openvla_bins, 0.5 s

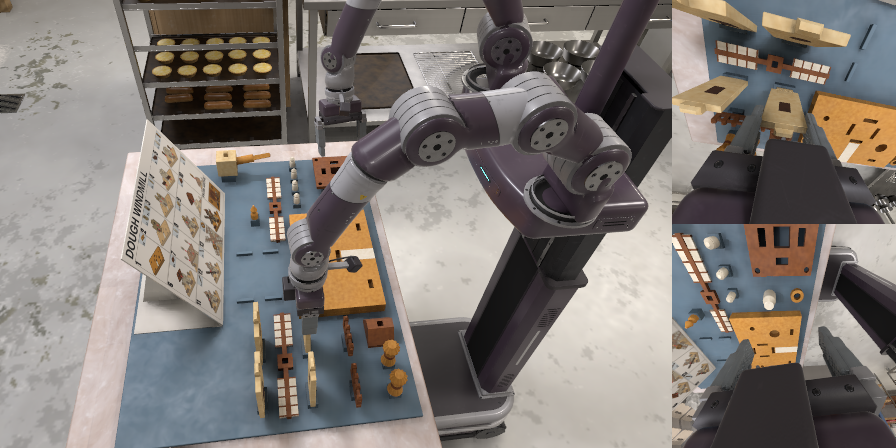R 14 -195 1270, 4 83 55, 95 -20 24, 94. L -57 179 1000, -5 67 74, -15 -74 65, 57. Base. Camera 1914, 5 -67 -74

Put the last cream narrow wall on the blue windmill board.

128 128 128 128 128 128 255 128 134 134 128 128 128 132 128 128 128
